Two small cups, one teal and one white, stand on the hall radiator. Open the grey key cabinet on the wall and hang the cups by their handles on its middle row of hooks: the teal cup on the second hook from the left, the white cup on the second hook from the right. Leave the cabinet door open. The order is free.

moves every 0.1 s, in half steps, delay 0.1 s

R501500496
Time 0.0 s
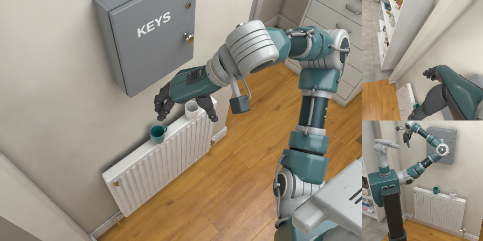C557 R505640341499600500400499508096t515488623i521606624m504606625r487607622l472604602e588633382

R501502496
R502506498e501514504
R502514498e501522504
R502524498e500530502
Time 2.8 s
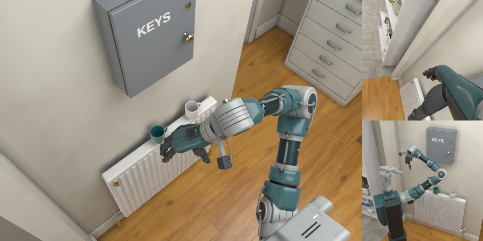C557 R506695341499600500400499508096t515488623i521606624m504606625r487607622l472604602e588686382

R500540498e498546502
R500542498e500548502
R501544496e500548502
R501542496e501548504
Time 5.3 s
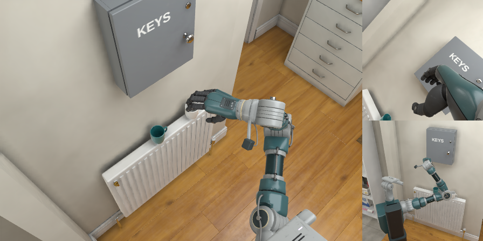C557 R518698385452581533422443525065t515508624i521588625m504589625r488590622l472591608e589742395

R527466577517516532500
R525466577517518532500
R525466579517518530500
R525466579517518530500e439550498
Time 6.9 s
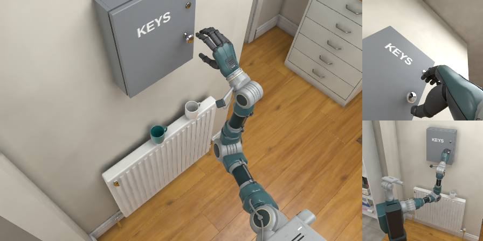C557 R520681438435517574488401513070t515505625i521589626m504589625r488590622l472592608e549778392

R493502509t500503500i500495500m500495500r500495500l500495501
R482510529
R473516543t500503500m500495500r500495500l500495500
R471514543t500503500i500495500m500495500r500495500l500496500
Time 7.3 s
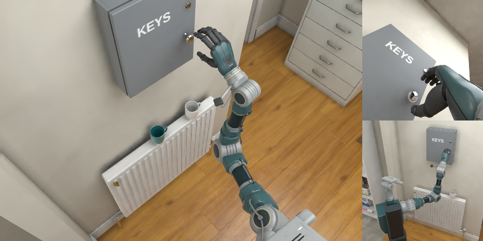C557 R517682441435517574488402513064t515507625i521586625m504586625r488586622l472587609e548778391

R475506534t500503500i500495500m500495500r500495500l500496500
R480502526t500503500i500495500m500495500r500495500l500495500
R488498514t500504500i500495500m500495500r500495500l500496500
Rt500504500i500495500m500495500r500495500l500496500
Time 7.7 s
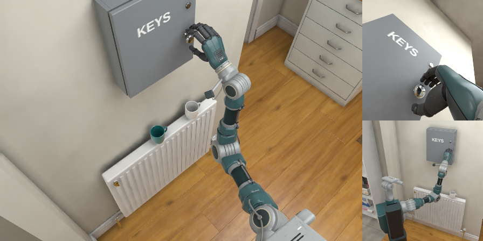C557 R512685449435517574488402513056t515509625i521581626m504580625r488581622l472582609e547779391

R502498498t500504500i500495500m500495500r500495500l500496500
Rt500504500i500495500m500495500r500495500l500496500
Rt500504500i500495500m500495500r500495500l500496500
Rt500505500i500495500m500495500r500495500l500495500
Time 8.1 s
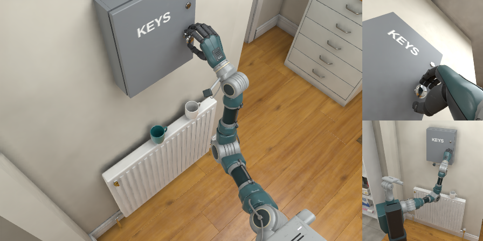C557 R510685450435517574488401513045t515514625i521575626m504574625r488575622l472577609e547779391

Rt500505500i500494500m500495500r500495500l500495500
Rt500506500i500494500m500495500r500495500l500495500
Rt500506500i500494500m500495500r500495500l500495500
R505496495t500506500i500499500m500495500r500495500l500495500
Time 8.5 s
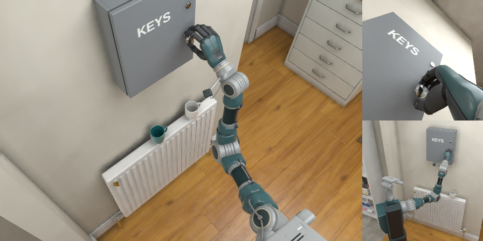C557 R510685450435517574488401513033t515520625i521568626m504568625r488568622l472571609e547779391

R505496493t500506500m500495500r500495500l500495500
Rt499501500m500495500r500495500l500494500
R503496495500500502500t500505499i500496499m500499499r500495500l500495500
Rt500511497i500492498m500498498
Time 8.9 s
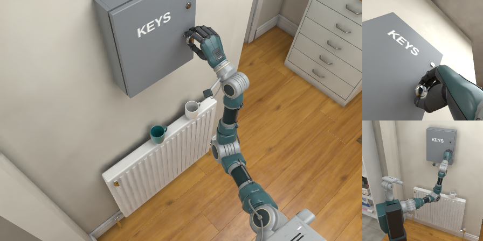C557 R511685450435517574488402513026t515524625i521567626m504563626r488562622l472565609e547779391

R503498495t501519495i500490497m500497498
R510498486500504500500t502521494i499490497m500496498
R516496475500508500500l500499500
R523494458500514500500t502518495i499489497
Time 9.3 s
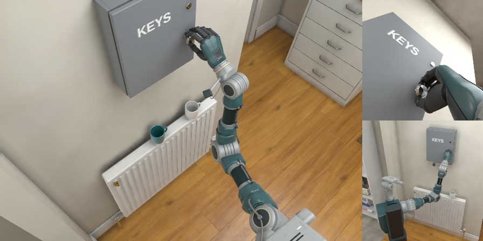C557 R511685449436518575489402513022t515526624i521565625m504562625r488558622l472560609e547779391

R531494440502520502500
R532494424502526502500
R531496416500530500500
R526496409500532500500
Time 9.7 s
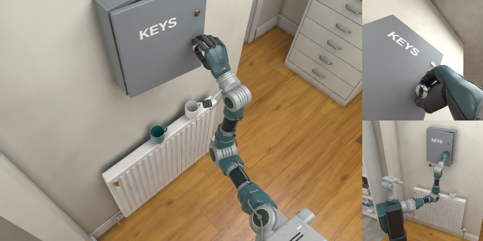C557 R517685439447517583491401515022t515526624i521565625m504561624r488558622l472560609e544781389

R520496401502532500500
R512496399502532500500
R504496400500534500500
R496496399500534500500
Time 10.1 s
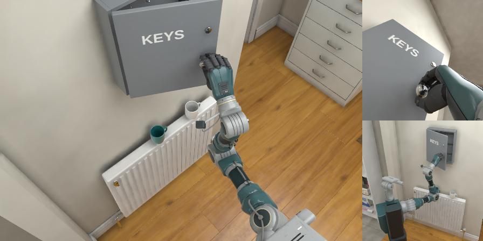C557 R522685420469517593495401516021t514526624i521564625m504560624r488558622l472560609e543779389

R490496400500534500500t503518495i500493498
R480498402500534500500
R474496403500534500500e415466463
R466496406500532500500e388486433
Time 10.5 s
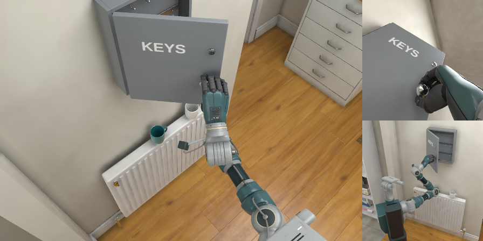C557 R520685399494517598499402517018t515527624i521563625m504558623r488556621l472560609e537768389

R459494407500532500500e383502416
R451494411500534500500e396508410
R446494416502534500500t504518495i499491497r499504502e412516407
R438496421502532500500e434508422
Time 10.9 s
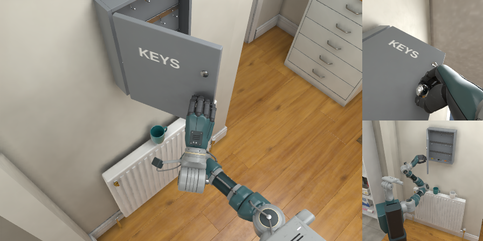C557 R513685380519518597504402517019t514527624i521563625m504558623r488555620l472560609e513766372

R435496427500532500500e451494435
R435494438500528500500e463488449
R436494446500524500500t504514497i500493499m500501501r499506503e464494443
R442496457502522502500e469496444
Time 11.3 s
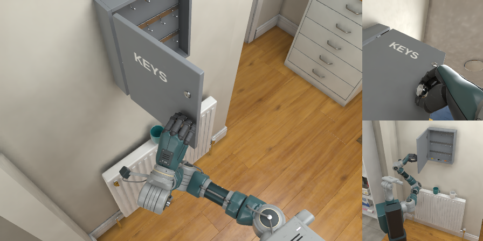C557 R500684365543518589508402516020t514526624i521564625m504558623r488554619l472560609e502766358

R448496464502518500500t504515496i500493498r499507504
R459496474500514500500t504518495i499492497r499508504
R471494482500510500500t504520494i499491496m500499499e488492474
R484494488e491498479
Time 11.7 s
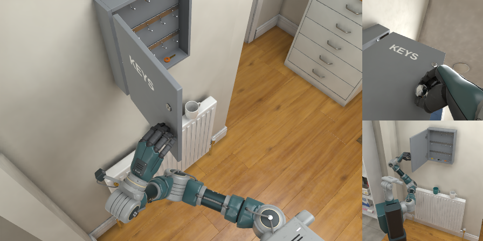C557 R489684357557517581510401514021t515525625i521564626m504559624r488553619l472560609e496764348

R493496493i500491497r499509504e496504490
Rr499510504
hold
Rt504518496i500492498r499507503
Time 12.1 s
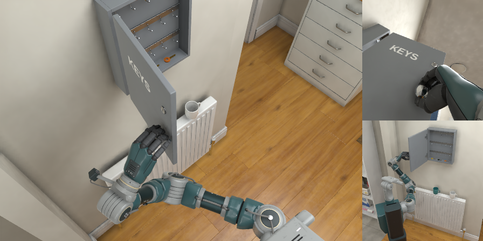C557 R486684356559517579510401513021t515525625i521563625m504558623r488553618l472560609e495764346

Rt502507499i500497499r500503502
R501496496t500499500i500501500r500500501
R499498496t500499500m500501500r500501500l500501500
R499498496t500499500i500502500m500503500r500503500l500503500
Rt500499499i500502500m500504500r500504501l500504500
R501500494t500497499i500505500m500506500r500506501l500506500
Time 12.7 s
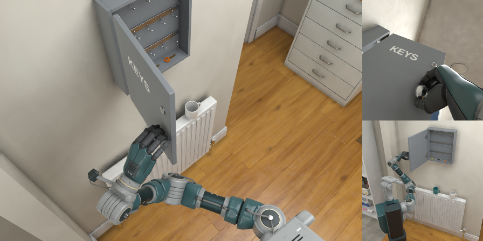C557 R486684355558517580510401513025t514522625i521565625m504559623r488553618l472561609e495763345

Rt501493499i500510500m500513501r499521502l499514500
R499500494t501489500i500514500m500517502r499525502l501516500
Rt501487500i500517500m500519502r500526502l500521500
R499498494t500486500i500517500m500519501r500518501l501516499
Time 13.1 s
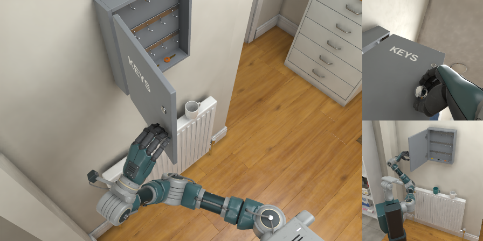C557 R485684355558517580510401514044t515515624i521575625m504573624r487572621l472575610e495763345

R484500478t500485500i500517500m500519500r500519500l501514497
R463504461t500484499i500517499m500518500r500515500l500514494e481502446
R459532458499498492500t500487499i500513499m500515500r500513500l500511495e485532448
R467568469497494484500l500508496e500562478
